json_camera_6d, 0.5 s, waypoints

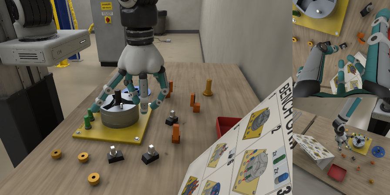R -8 14 501, 3 89 45, 66 32 -68, 36, tips 0 -26 146, 109 -36 132, 15 21 146, -15 21 147, -113 -36 129. Base. Camera 392, -4 -89 -46
{"arm": {"position": [-0.008, 0.014, 0.501], "rotation": [0.753, -0.318, 0.576, 0.657, 0.319, -0.683], "gripper": 0.036, "thumb": [0.000, -0.026, 0.146], "index": [0.109, -0.036, 0.132], "middle": [0.015, 0.021, 0.146], "ring": [-0.015, 0.021, 0.147], "little": [-0.113, -0.036, 0.129]}, "base": [0.000, 0.000, 0.000]}

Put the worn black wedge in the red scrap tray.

{"arm": {"position": [-0.088, -0.052, 0.620], "rotation": [0.985, -0.108, 0.134, 0.169, 0.443, -0.881], "gripper": 0.035, "thumb": [0.000, -0.026, 0.147], "index": [0.113, -0.036, 0.129], "middle": [0.015, 0.021, 0.147], "ring": [-0.015, 0.021, 0.147], "little": [-0.113, -0.036, 0.129]}, "base": [0.000, 0.000, 0.000]}
